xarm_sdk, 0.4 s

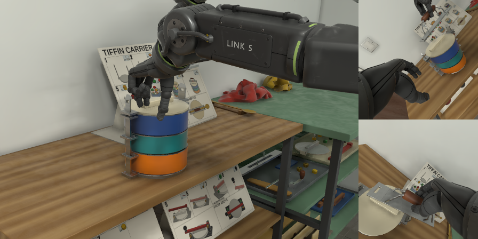R 585 -13 282, -2 3 -100, 84 -54 -3, 9, tips 12 28 104, 20 49 106, 5 50 104, -8 34 54, -18 33 49. L 558 247 214, 15 -13 -98, -74 65 -19, 46, tips 13 -10 105, 20 -69 105, 6 -69 105, -8 -34 56, -18 -33 50. Base. Camera 366 941 414, 19 -94 -29, -98 -21 3
right.set_servo_cartesian([585.0, -13.4, 282.2, -178.3, -0.6, 57.2])
right.set_gripper_position(99)
right.move_thumb(12.4, 27.8, 104.3)
right.move_index(20.2, 49.3, 105.9)
right.move_middle(4.9, 50.3, 104.5)
right.move_ring(-8.0, 33.8, 54.3)
right.move_little(-18.2, 32.7, 49.3)
left.set_servo_cartesian([557.6, 247.2, 214.0, -168.9, 0.1, -131.4])
left.set_gripper_position(486)
left.move_thumb(12.6, -10.1, 104.5)
left.move_index(20.1, -68.6, 105.3)
left.move_middle(5.7, -68.8, 105.1)
left.move_ring(-8.4, -34.2, 55.6)
left.move_little(-17.6, -33.0, 50.2)
base.move(0.0, 0.0, 0.0)

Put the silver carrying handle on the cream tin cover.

right.set_servo_cartesian([595.5, 21.2, 277.0, -178.6, -1.0, 52.7])
right.set_gripper_position(68)
right.move_thumb(12.6, 30.0, 103.7)
right.move_index(19.9, 47.7, 105.0)
right.move_middle(4.8, 49.6, 104.1)
right.move_ring(-8.0, 33.8, 53.9)
right.move_little(-18.1, 32.7, 49.4)
left.set_servo_cartesian([557.1, 247.5, 214.0, -168.9, 0.1, -131.4])
left.move_thumb(12.5, -10.3, 104.5)
left.move_index(20.1, -68.8, 105.3)
left.move_little(-17.4, -33.1, 50.3)
base.move(0.0, -0.1, 0.0)
